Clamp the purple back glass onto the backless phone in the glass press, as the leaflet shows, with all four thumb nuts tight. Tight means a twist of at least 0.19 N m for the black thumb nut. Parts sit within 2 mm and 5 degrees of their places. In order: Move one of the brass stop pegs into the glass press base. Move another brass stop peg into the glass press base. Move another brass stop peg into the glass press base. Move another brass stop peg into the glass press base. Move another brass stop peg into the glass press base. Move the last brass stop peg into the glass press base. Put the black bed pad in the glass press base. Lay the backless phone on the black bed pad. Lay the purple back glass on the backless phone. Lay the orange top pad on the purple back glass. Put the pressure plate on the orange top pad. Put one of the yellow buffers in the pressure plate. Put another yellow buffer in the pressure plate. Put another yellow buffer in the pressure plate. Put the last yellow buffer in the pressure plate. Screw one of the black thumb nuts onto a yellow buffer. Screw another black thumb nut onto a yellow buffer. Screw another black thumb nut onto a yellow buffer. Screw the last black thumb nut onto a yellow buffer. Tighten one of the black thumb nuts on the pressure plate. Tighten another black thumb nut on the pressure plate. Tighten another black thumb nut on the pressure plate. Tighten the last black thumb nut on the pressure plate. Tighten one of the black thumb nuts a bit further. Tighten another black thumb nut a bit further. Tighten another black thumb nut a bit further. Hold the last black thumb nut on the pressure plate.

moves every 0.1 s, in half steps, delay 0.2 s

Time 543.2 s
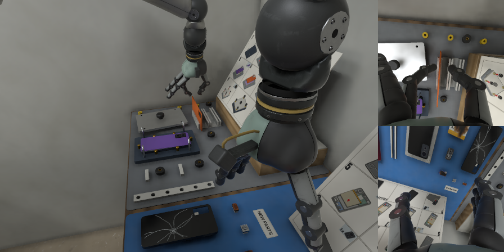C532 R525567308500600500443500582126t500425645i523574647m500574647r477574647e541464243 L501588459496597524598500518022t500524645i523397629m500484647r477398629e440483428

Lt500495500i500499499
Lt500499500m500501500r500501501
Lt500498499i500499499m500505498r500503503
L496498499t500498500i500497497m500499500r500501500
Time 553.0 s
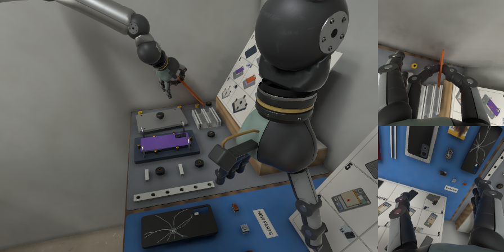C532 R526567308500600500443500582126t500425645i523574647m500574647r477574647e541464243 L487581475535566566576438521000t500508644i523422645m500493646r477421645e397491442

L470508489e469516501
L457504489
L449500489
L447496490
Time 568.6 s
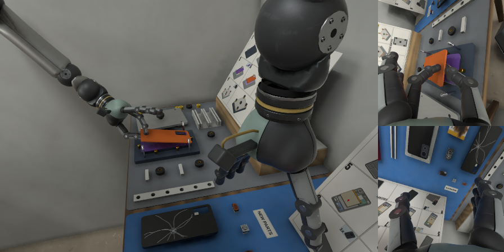C532 R525567308500600500443500582126t500425645i523574647m500574647r477574647e541464243 L458599404576550459439577481001t500511646i523412640m500493646r477413640e355502433

L498500498
hold
hold
L500496500
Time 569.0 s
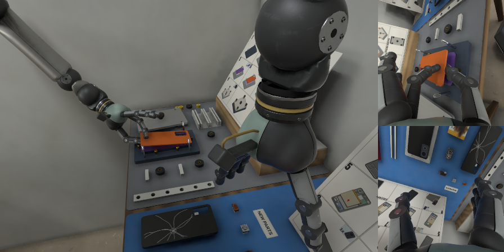C532 R525567308500600500443500582126t500425645i523574647m500574647r477574647e541464243 L457602404576550459439577481002t500512646i523410639m500492647r477410639e356503433

L500496502
hold
hold
Lt500494497i500499500m500506498
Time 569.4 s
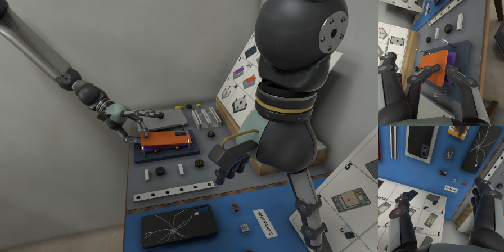C532 R525567308500600500443500582126t500425645i523574647m500574647r477574647e541464243 L457602404576550459439577481002t500512646i523410639m500492647r477410638e356503433

hold
Lt500496498m500505499
L498498500t500499500i500501500m500502500
L498496500t500501500m500499500
Li500501500
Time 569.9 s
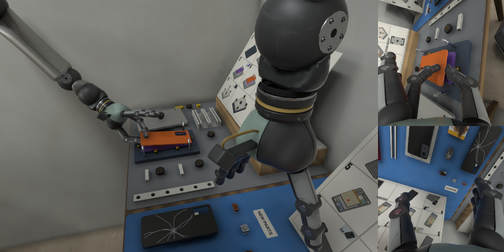C532 R525567308500600500443500582126t500425645i523574647m500574647r477574647e541464243 L457602404576550459439577481002t500512646i523409638m500492647r477410638e356503433

Lt500501500
Lt500501500m500499500
Lt500503500m500496500
Lt500504500m500495500
Lm500497500
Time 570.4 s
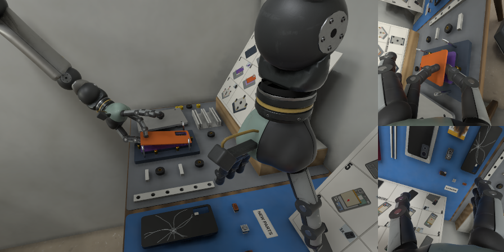C532 R525567308500600500443500582126t500425645i523574647m500574647r477574647e541464243 L457601404576550459439577481005t500514647i523410639m500491647r477410638e355503433

Lm500499500
Lm500501500
L495498497t500500499
L491496496
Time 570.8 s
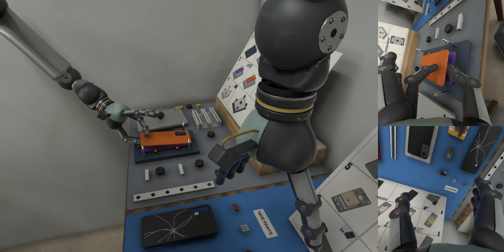C532 R525567308500600500443500582126t500425645i523574647m500574647r477574647e541464243 L457601404576550459439577481012t500517647i523410639m500487647r477410638e355503433

L487496495t500499500
L487498493
L487498493
L489498495
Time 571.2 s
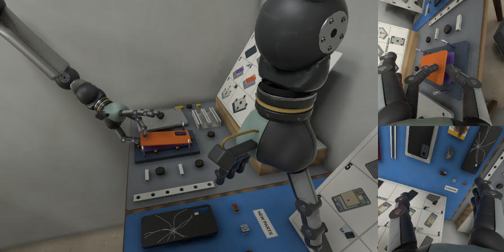C532 R525567308500600500443500582126t500425645i523574647m500574647r477574647e541464243 L456601404576550459439577481012t500517646i523410639m500488647r477410638e354502432

L488498497i500499499r500499499
L486496497t500499499i500493496r500494496
L486492497t500498499i500491494r500491493
L489488495i500491493r500491493
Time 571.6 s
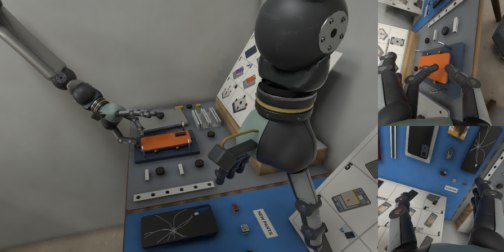C532 R525567308500600500443500582126t500425645i523574647m500574647r477574647e541464243 L453601403576550459439577481011t500517647i523410639m500488647r477410638e352501432

L495474497i500494495r500493494
L502462500t500499499
L516454503i500496497r500497498
L526454504i500497497
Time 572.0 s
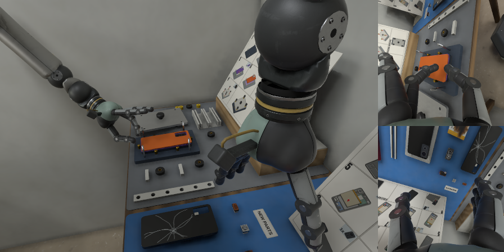C532 R525567308500600500443500582126t500425645i523574647m500574647r477574647e541464243 L451598403576550459439577480010t500515646i523403634m500488647r477401632e349499430

L518470500i500498498
hold
hold
hold
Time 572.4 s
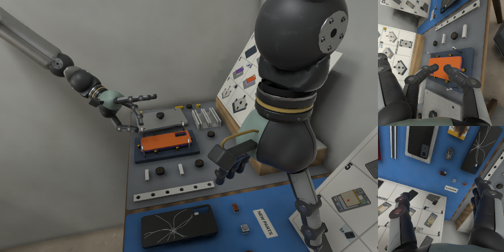C532 R525567308500600500443500582126t500425645i523574647m500574647r477574647e541464243 L455590404576550459439577481009t500514645i523399630m500488647r477397629e346497428

L520500504506498518500t500503500m500496500
L543504510512496538500t500507500m500493500
L565508512520494556500t500510500m500490500
L580512518526494569500t500512500m500488500
